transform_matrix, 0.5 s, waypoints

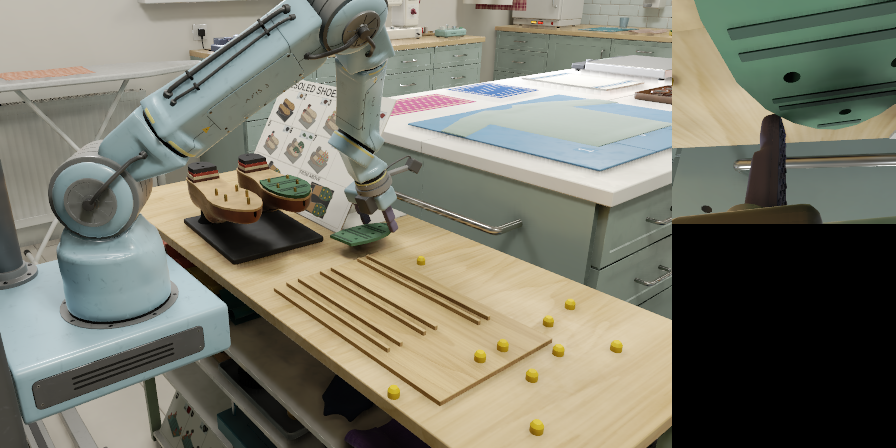R 587 -4 809, 40 -6 -92, -5 99 -9, 68. Base. Camera -160 -842 1258, 55 75 -37, 80 -59 -1
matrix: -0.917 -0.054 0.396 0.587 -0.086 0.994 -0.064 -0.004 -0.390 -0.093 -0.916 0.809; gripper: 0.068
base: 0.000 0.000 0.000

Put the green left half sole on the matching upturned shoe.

matrix: -0.903 0.304 0.303 0.534 0.271 0.951 -0.148 0.018 -0.333 -0.052 -0.941 0.910; gripper: 0.059
